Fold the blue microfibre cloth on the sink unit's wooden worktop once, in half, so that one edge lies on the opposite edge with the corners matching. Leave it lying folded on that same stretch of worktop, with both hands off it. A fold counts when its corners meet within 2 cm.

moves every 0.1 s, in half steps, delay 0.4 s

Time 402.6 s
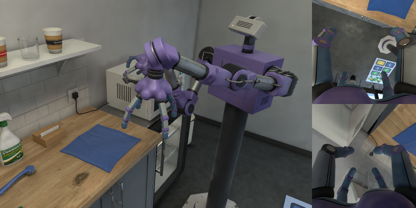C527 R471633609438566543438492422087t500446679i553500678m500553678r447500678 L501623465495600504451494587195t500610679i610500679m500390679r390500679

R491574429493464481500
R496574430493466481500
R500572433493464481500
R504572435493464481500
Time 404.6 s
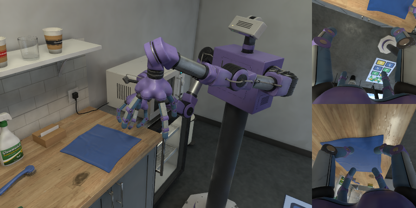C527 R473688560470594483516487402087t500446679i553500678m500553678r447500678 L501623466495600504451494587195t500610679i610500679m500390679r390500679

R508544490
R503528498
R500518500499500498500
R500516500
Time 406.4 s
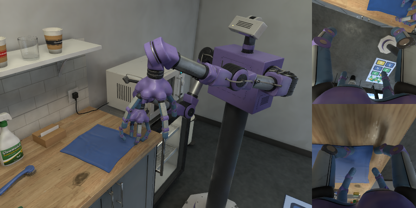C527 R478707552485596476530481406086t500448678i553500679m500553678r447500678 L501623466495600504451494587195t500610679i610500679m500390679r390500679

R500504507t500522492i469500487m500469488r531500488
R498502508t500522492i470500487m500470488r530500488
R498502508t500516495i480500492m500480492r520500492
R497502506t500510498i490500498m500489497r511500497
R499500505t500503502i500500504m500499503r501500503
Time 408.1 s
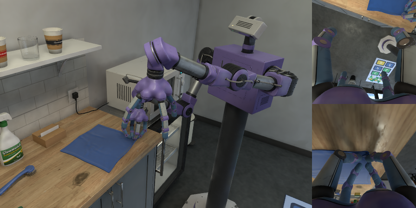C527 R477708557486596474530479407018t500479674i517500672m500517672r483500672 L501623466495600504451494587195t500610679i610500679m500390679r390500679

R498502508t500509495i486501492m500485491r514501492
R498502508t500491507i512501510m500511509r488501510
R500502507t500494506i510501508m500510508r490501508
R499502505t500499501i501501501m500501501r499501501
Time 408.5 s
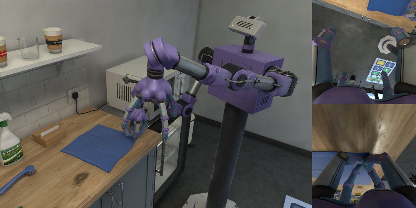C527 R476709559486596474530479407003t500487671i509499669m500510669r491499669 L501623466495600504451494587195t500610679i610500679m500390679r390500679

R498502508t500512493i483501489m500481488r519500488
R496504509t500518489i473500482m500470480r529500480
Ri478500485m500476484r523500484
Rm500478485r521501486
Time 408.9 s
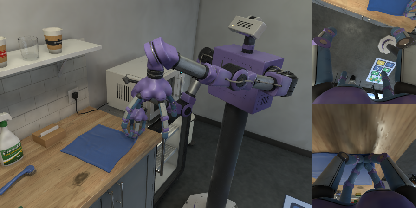C527 R476709560486596474530479407013t500484676i514499675m500516676r484500676 L501623466495600504451494587195t500610679i610500679m500390679r390500679

R500500500
Rr521501485
hold
Ri479500485
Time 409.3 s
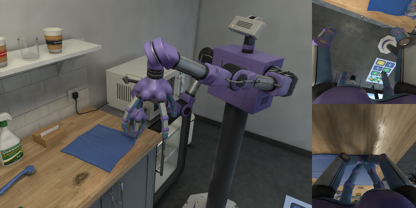C527 R476709562486596474530479407002t500489673i509499672m500510673r491499672 L501623466495600504451494587195t500610679i610500679m500390679r390500679

hold
R499492498
R498476497497500502500t500514491
R496460489495500503500
R491450480492500502500m500478484
R486444469490500503500t500495505i507500507m500506506r494500506
R481440460490500503500
R478442450493502504500t500498504i505500505m500504505r496500505
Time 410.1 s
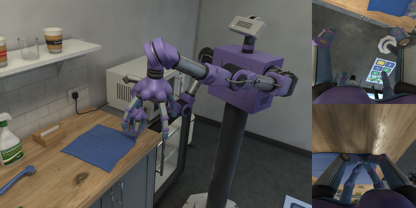C527 R475707561485595473530479407002t500489674i509500672m500510673r491500672 L501623466495600504451494587195t500610679i610500679m500390679r390500679

R475448445493502504500t500503501i498500502m500498502r501500502
R480464454495500503500t500505500m500496500r504500500
R490482478t500505500i495500500m500494500r505500500
Rt500505500i494500500m500494500r505500500
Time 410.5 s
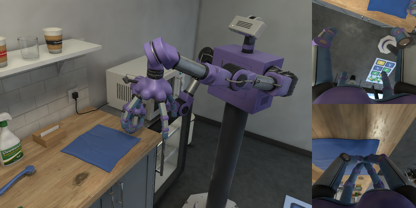C527 R473696555483593468530474408010t500485678i513500677m500514677r487500677 L501623466495600504451494587195t500610679i610500679m500390679r390500679

Rt500506499i493500499m500494499r506500499
R500500500500500500500t500505498i495500497m500495497r505500497
R505504501502500499500t500496499i503500498m500503498r497500499
R512510505503500498500t500479501i523500500m500523501r477500501
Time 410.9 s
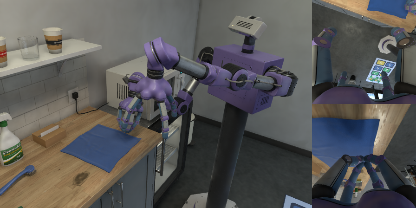C527 R469688546482592465530471409006t500488679i512500680m500513680r488500679 L501623466495600504451494587195t500610679i610500679m500390679r390500679

R516514507503500498500t500460501i538500499m500533500r467500500
R516512507503500498500t500466500m500537499r463500499
R514512508505500497500t500478497i525500498
R513512506505498497500i512500499
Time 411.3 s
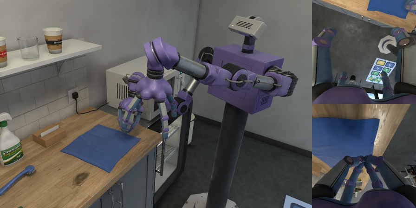C527 R469688547482592465530472409005t500488680i512500680m500513680r488500680 L501623466495600504451494587195t500610679i610500679m500390679r390500679

R512514505i506500500
R512512505504500500500t500499500
R511512507506500499500
R510510506
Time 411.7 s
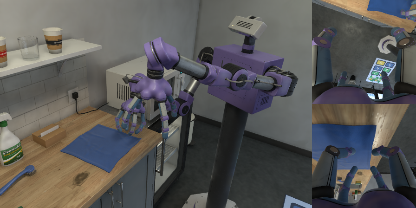C527 R472691548483593468530474408079t500450680i548500679m500549679r452500679 L501623466495600504451494587195t500610679i610500679m500390679r390500679

R510510506503500498500
R509510504
R508510502503500498500
R506510503
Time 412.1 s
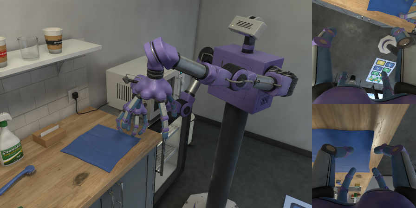C527 R475693550484594471530477408088t500446679i554500679m500554679r447500679 L501623466495600504451494587195t500610679i610500679m500390679r390500679

R506510503
R506508503502500499500
R505508501
R505508501
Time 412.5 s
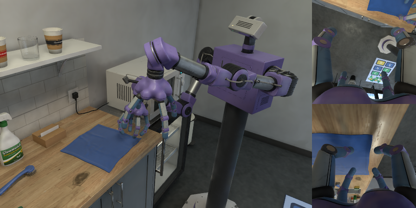C527 R477695551485595473530478407088t500446679i554500679m500554679r447500679 L501623466495600504451494587195t500610679i610500679m500390679r390500679

hold
hold
hold
R500522500
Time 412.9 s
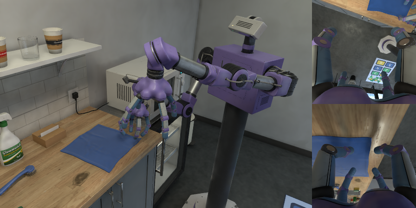C527 R478697551486595474530479407088t500446679i554500679m500554679r447500679 L501623466495600504451494587195t500610679i610500679m500390679r390500679

R500542500
R500542500
R500526500500500500500
R500516500
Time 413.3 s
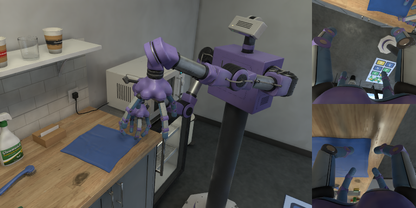C527 R479698551486595474530479407088t500446679i554500679m500554679r447500679 L501623466495600504451494587195t500610679i610500679m500390679r390500679

R500512500i499500500
R499508503t500506498i491500498m500492498r508500498
R499504505t500504500i495500500m500496500r505500500
R497504506t500503500i496500500m500496500
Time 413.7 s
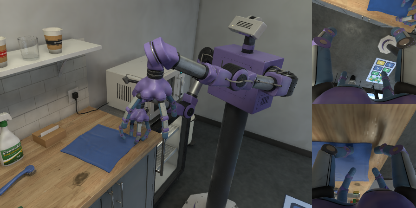C527 R479705551486596474530479407088t500446679i554500679m500554679r447500679 L501623466495600504451494587195t500610679i610500679m500390679r390500679

R498502508t500502501i497500501m500498501r503500501
R498504508t500503501i496500500m500497501r504500500
R498504508i495500500m500496500r505500500
R498504508t500503501i495500500m500495500r505500500
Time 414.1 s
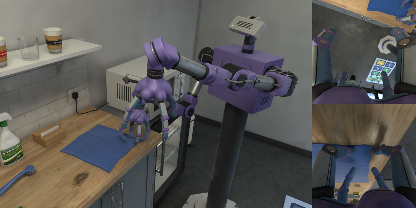C527 R478707552486596474530480407079t500451678i548500678m500549678r451500678 L501623466495600504451494587195t500610679i610500679m500390679r390500679

R497504506t500503501i495500500m500495500r504500500
R499504505t500503501i495500500m500495500r505500500
R499504505t500503501i495500500m500495500r505500500
R498504508t500503501i495500500m500495500r505500500
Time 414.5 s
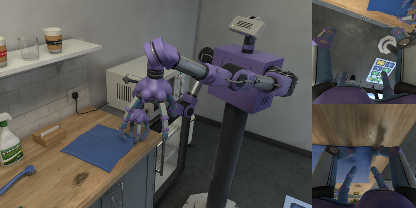C527 R478707554486596475530480407071t500456678i545500679m500547679r455500679 L501623466495600504451494587195t500610679i610500679m500390679r390500679

R498504508t500503501i495500500m500490500r505500500
R498504508t500503501i495500500m500495500r505500500
R499504505t500503501i495500500m500495500r505500500
R499504505t500503501i495500500m500495500r505500500
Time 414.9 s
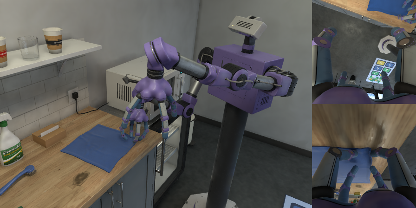C527 R477707555486596475530480407059t500462678i539500679m500541679r460500679 L501623466495600504451494587195t500610679i610500679m500390679r390500679

R499504505t500503501i495500500r505500500
R497504506t500504501i495500500m500495500r505500500
R498504508t500504501i495500500m500495500r505500500
R498504508t500504501i495500500m500495500r505500500
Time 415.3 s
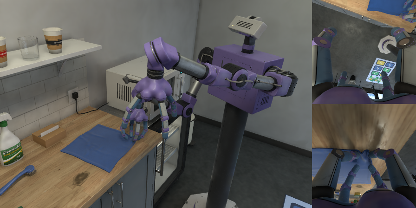C527 R477708557486596475530480407045t500469678i533500679m500534679r466500679 L501623466495600504451494587195t500610679i610500679m500390679r390500679

R499504505t500504501i495500500m500494500r506500500
R499504505t500504501i494500500m500494500r505500500
R499504505t500504501i494500500m500494500r507500500
R499504505t500504501i494500500m500494500
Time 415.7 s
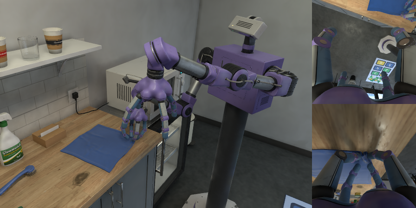C527 R476708558486596474530480407033t500476678i527500679m500528679r472500679 L501623466495600504451494587195t500610679i610500679m500390679r390500679

R497504506t500505500i493499499m500494499r506500499
R498506508t500505500i493499499m500494499r506500499
R498506508t500505500i492498499m500494500r505500500
Rt500505500i497497499m500495500r505500500
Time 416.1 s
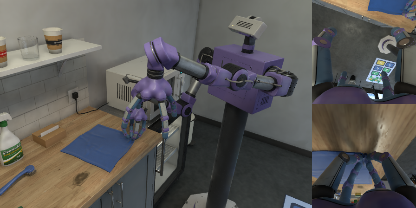C527 R476708560486596474530479407019t500483679i522501680m500521679r478500679 L501623466495600504451494587195t500610679i610500679m500390679r390500679

Rt500505500m500494500r505500500
Rt500506499m500493499r506500499
Rt500501499m500492498r507500499
Rm500490500r508500499
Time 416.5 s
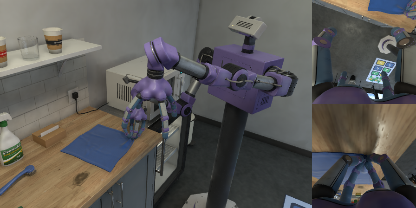C527 R475708561486596474530479407008t500488679i519504681m500515679r485500679 L501623466495600504451494587195t500610679i610500679m500390679r390500679

R500506500m499496497r509500500
Rr510501499
Rt500508496i489496494m499486493r514501493
Rt500517490i475496486m500472485r526500481
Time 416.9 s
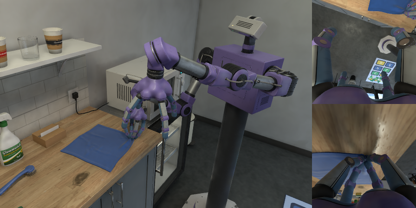C527 R475708561486596474530479407003t500491680i519505681m501513681r487500680 L501623466495600504451494587195t500610679i610500679m500390679r390500679

Rt500525483i464496475m499460474r537500469
Rt500527481i462496473m498458469r539501467
hold
Rr538500469
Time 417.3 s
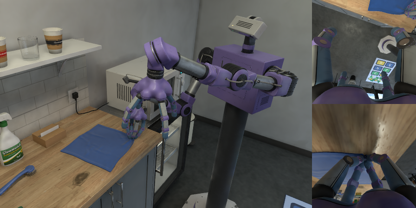C527 R475708561486596474530479407002t500489680i519504680m501510681r491500683 L501623466495600504451494587195t500610679i610500679m500390679r390500679

R499498498500500500500
R498482497497500502500
R496464489495500503500
R491448480492502502500t500522486i472495481m498467477r532501476
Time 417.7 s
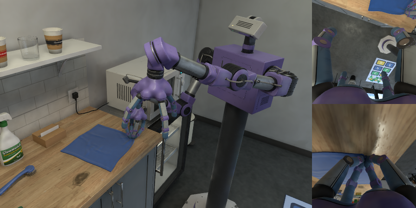C527 R475708561486596474530479407000t500490679i515505679m502507681r491500681 L501623466495600504451494587195t500610679i610500679m500390679r390500679

R485440467490502503500t500516491i480495488m498475485r524501484
R480436454490502503500t500514492i483495490m498479487r521500486
R476436442491500505500
R472442433491500505500t500514492m498479487
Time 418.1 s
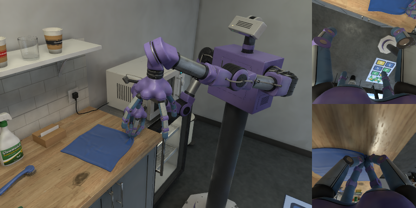C527 R475703560485595471530477407000t500490679i515505679m502507681r491499681 L501623466495600504451494587195t500610679i610500679m500390679r390500679

R477460444t500515491i481495489m498477486r523501485
R488480472497502502500t500518489i477495486m498473483r527501482
Rt500520487i474495483m498469480r530500479
R501500502498500501500t500519488i476495484m498471481r529500480
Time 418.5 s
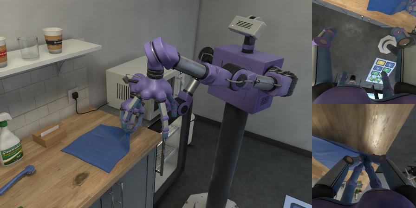C527 R470690549482592465530472409000t500489680i516505679m502507681r490499681 L501623466495600504451494587195t500610679i610500679m500390679r390500679

Rt500514492i483495490m498479487r521501486
hold
hold
hold
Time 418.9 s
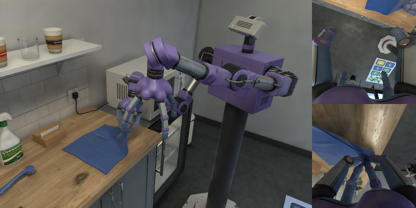C527 R468686544481591464529470409000t500489680i515505679m502507681r490499681 L501623466495600504451494587195t500610679i610500679m500390679r390500679

R482496462
R467494424499500503500r522500487
R461504405t500515491i481495489m498477486r523500485
R463518408500500504500t500518489i477495486m498473483r527500482
R464532410t500520487i474495483m498470479r531500479
R466542413499502505500t500522485i471495480m498466476r534500475
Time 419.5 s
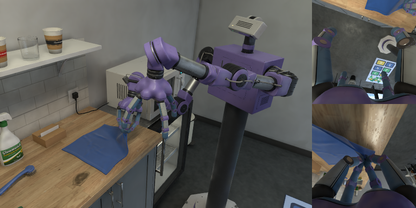C527 R466686541481591463530470409000t500489680i516505679m502507681r490500681 L501623466495600504451494587195t500610679i610500679m500390679r390500679

R468548417499502505500t500525484i468495478m498463473r537500473
R470548425500500507500t500527481i465495474m498460469r539500469
R482532453499500505500
R494512482t500526482
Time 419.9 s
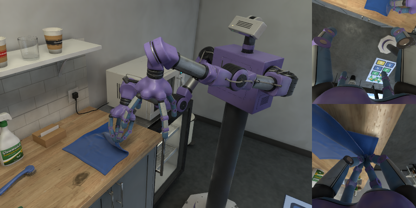C527 R458689522480591464530471409000t500490680i515505679m502507681r490500681 L501623466495600504451494587195t500610679i610500679m500390679r390500679

hold
Rt500521486i472495481m498468477r532501477
R500502500498500501500t500516491i480495488m498476485r524501484
Rt500513492i483495490m498480488r521501487
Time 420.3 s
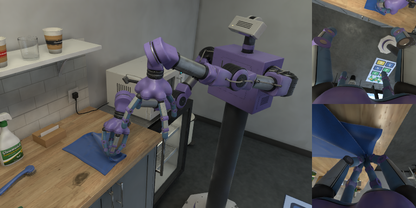C527 R452698507477591465531473409000t500490679i515505678m502506681r490499680 L501623465495600504451494587195t500610679i610500679m500390679r390500679

hold
Rt500514492
R500500500
hold
